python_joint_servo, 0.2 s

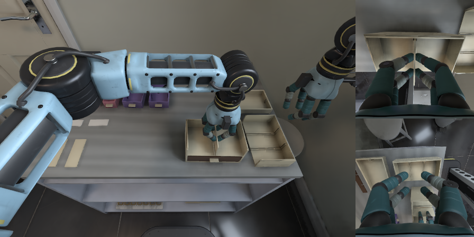R joints 82 73 -71 109 -88 101 38, 435 -338 167, 0 1 -100, -100 4 1, 24, tips 19 -20 131, 19 20 131, -19 20 131, -19 -20 131. L joints 94 -5 -95 80 -86 85 -6, 402 -118 103, 1 0 -100, -1 -100 0, 0, tips 19 6 131, 19 -7 131, -19 -7 131, -19 6 131. Torso joints 634. Base. Head 0 53. Camera 128 -2 536, 60 0 -80, 0 -100 0
right.servo_j([1.435, 1.274, -1.240, 1.908, -1.536, 1.771, 0.671])
right.gripper.move(0.024)
right.move_thumb(0.019, -0.020, 0.131)
right.move_index(0.019, 0.020, 0.131)
right.move_middle(-0.019, 0.020, 0.131)
right.move_ring(-0.019, -0.020, 0.131)
left.servo_j([1.632, -0.090, -1.658, 1.389, -1.504, 1.486, -0.107])
left.gripper.move(0.000)
left.move_thumb(0.019, 0.006, 0.131)
left.move_index(0.019, -0.007, 0.131)
left.move_middle(-0.019, -0.007, 0.131)
left.move_ring(-0.019, 0.006, 0.131)
torso.move(0.634)
base.move(0.000, 0.000, 0.000)
head.move(-0.001, 0.920)

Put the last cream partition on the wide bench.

right.move_thumb(0.019, -0.021, 0.131)
right.move_index(0.019, 0.021, 0.131)
right.move_middle(-0.019, 0.021, 0.131)
left.servo_j([1.644, -0.089, -1.647, 1.388, -1.494, 1.498, -0.109])
left.move_thumb(0.019, -0.006, 0.125)
left.move_index(0.019, 0.010, 0.121)
left.move_middle(-0.019, 0.011, 0.121)
left.move_ring(-0.019, -0.012, 0.120)
